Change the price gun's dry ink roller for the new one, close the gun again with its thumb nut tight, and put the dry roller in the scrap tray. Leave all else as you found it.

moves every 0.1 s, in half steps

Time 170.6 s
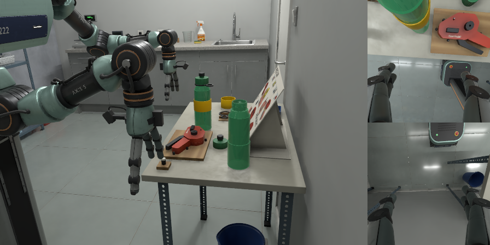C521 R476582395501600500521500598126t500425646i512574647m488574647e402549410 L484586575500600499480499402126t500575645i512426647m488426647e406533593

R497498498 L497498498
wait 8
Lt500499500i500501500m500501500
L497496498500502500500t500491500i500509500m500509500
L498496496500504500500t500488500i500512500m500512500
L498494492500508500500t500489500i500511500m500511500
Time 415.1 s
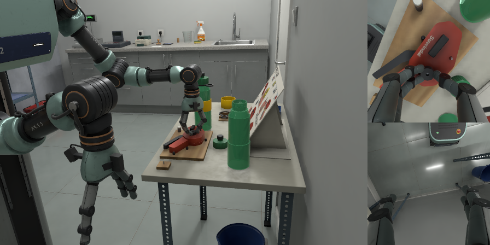C521 R458595374501600499538500592126t500425646i512574647m488574647e389561403 L505618537501600501596499530016t500516644i512483646m488484646e428560558

Lt500501500i500499500m500499500
Lt500503500i500498500m500498500
Lt500504500i500498500m500497500
Lt500507500i500495500m500493500
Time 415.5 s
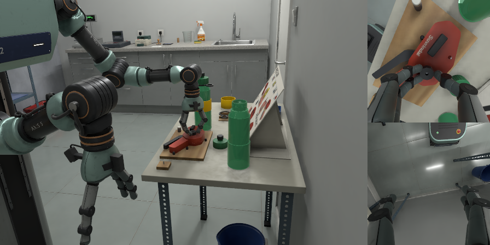C521 R458595374501600499538500592126t500425646i512574647m488574647e389561403 L505617537501600501596499529022t500520645i512479647m488481647e429560558

Li500495499m500492499
Li500495499m500493499
Li500498500m500497500
Lt500501501m500500501
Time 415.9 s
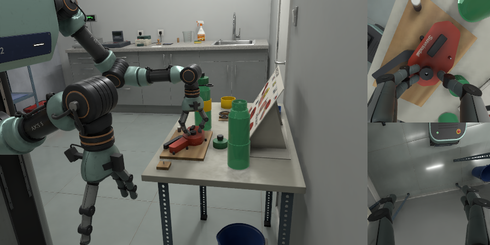C521 R458595375501600499538500592126t500425646i512574647m488574647e389561403 L505617537501600501596499529035t500526646i512474646m488474647e429560558

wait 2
Lm500501500
L498496499
L498492499
L498486499
L498482499
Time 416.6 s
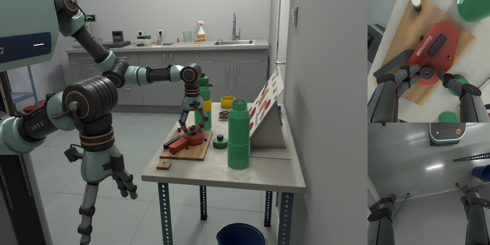C521 R458595375501600499538500592126t500425646i512574647m488574647e389561403 L505616537501600501596499529034t500526646i512474646m488474647e429559558

L496480500
L494478503500496500500
L490478508500486500500
L487480513500478500500
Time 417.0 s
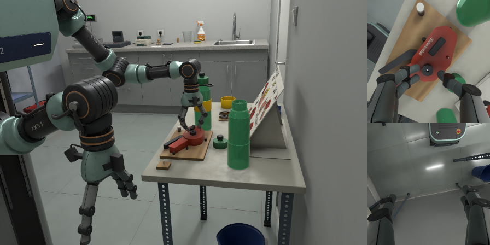C521 R458595374501600499538500592126t500425646i512574647m488574647e389561403 L505612538501600501594499533034t500526646i512474646m488474647e428558561

L484486519500474500500
L481492521500472500500
L478494522500470500500
L479494520500470500500
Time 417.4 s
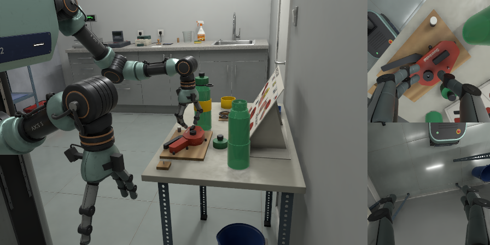C521 R458595375501600499538500592126t500425646i512574647m488574647e389561403 L501610542501600501585498553034t500526646i512474646m488474647e426556567

L478496522499470502500
L478496522500470500500
L478498522500470500500
L480498523498472499500
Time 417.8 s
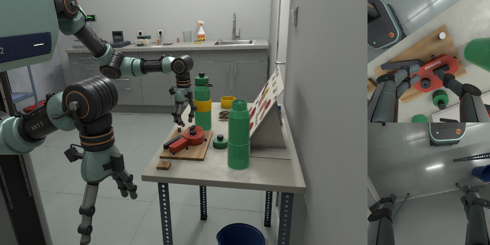C521 R458595375501600499538500592126t500425646i512574647m488574647e389561403 L496610547500600501571499571034t500526646i512474646m488474647e422553575

L481498524500470500500
L484498523500470500500
L485498526500470500500
L487498527500470500500
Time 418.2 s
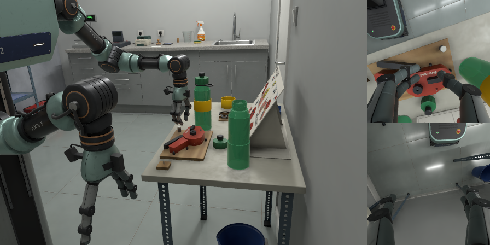C521 R458595375501600499538500592126t500425646i512574647m488574647e389561403 L493610552500600501553499585034t500526646i512474646m488474647e420548582

L488500528500470500500
L489500526500470500500
L489500526500470500500
L491500527500474500500
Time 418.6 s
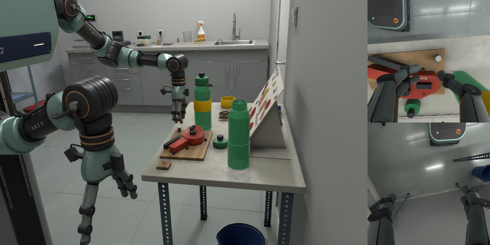C521 R458595375501600499538500592126t500425646i512574647m488574647e389561403 L491611558500600501531499595034t500526646i512474646m488474647e419543587

L491500527500478500500
L492502525498486499500
L490504524
L492508518
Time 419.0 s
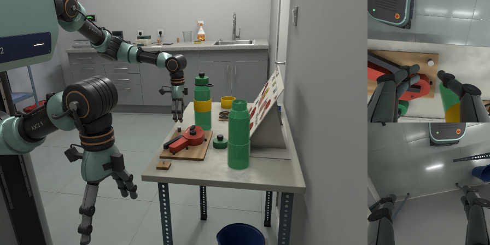C521 R458595375501600499538500592126t500425646i512574647m488574647e389561403 L490612564500600501521499598034t500526646i512474646m488474647e418537592

L495514509
L496516502
L497512501
L498508499
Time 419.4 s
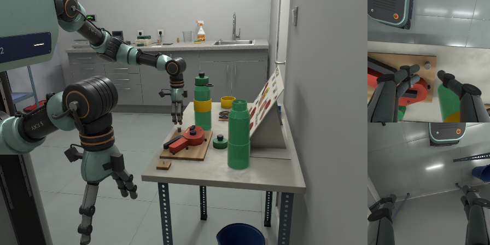C521 R458595375501600499538500592126t500425646i512574647m488574647e389561403 L490615566500600501521500598034t500526646i512474646m488474647e417539591

L498504499
L497502501
hold
hold
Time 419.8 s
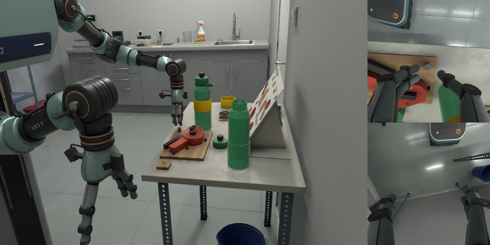C521 R458595375501600499538500592126t500425646i512574647m488574647e389561403 L490616566500600501521499598034t500526646i512474646m488474647e417540590

hold
L497500498t500498499m500502499
L496504500t500490497i500506499m500508498
L494508499t500497500i500503500m500504500
L494512499502500501500t500493498i500506499m500505499
